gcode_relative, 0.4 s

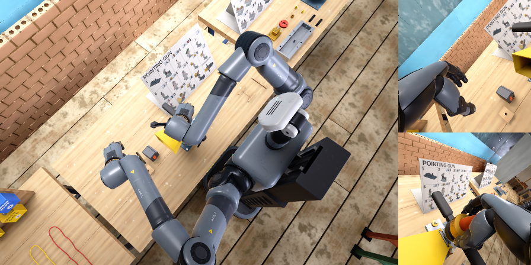R 392 92 322, 0 0 -100, 42 -91 0, 52, tips 15 11 124, 27 80 125, 6 80 125, -13 40 63. L 471 369 333, 0 -1 -100, -94 34 0, 53, tips 16 -12 124, 27 -81 125, 6 -81 125, -13 -40 66. Base. Camera 111 330 1302, 18 -23 -96, -78 -63 0

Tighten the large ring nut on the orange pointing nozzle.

T1 G91 G1 X0.1 Y0.1 Z-0.6 A0.0 B0.1 C29.2 S62.1
T1 M100 (thumb) 0.1 -4.6 0.0
T1 M100 (index) 0.2 5.7 0.0
T1 M100 (middle) 0.0 5.7 0.1
T1 M100 (ring) 0.0 0.0 1.5
T2 G91 G1 X0.0 Y0.0 Z0.0 A0.0 B0.0 C0.0 S53.2
